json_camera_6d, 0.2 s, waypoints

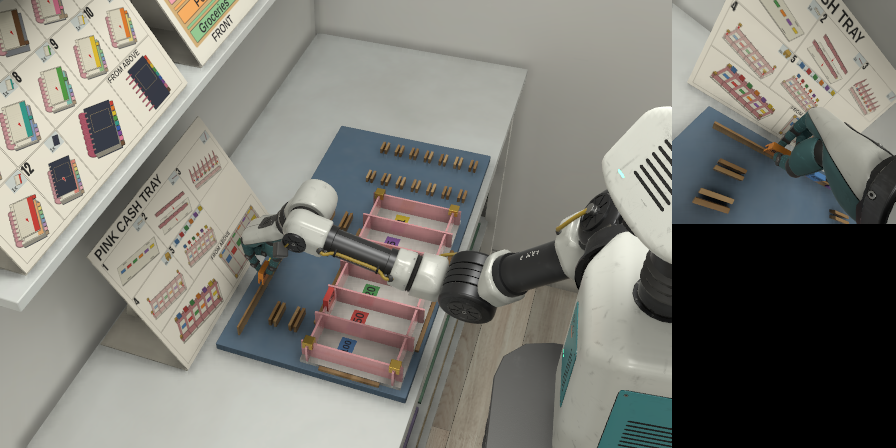R -142 85 1579, 0 71 71, -92 -27 27, 0, tips 15 35 124, 16 56 126, 6 44 65, -9 41 57, -21 41 52. Base. Camera 1261, -2 -71 -70
{"arm": {"position": [-0.142, 0.085, 1.579], "rotation": [-0.380, 0.655, -0.653, -0.925, -0.271, 0.267], "gripper": 0.000, "thumb": [0.015, 0.035, 0.124], "index": [0.016, 0.056, 0.126], "middle": [0.006, 0.044, 0.065], "ring": [-0.009, 0.041, 0.057], "little": [-0.021, 0.041, 0.052]}, "base": [0.000, 0.000, 0.000]}

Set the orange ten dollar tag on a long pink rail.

{"arm": {"position": [-0.104, 0.060, 1.579], "rotation": [-0.379, 0.654, -0.655, -0.925, -0.267, 0.268], "gripper": 0.000, "thumb": [0.016, 0.046, 0.121], "index": [0.018, 0.043, 0.121], "middle": [0.006, 0.045, 0.063], "ring": [-0.010, 0.041, 0.056], "little": [-0.021, 0.041, 0.051]}, "base": [0.000, 0.000, 0.000]}
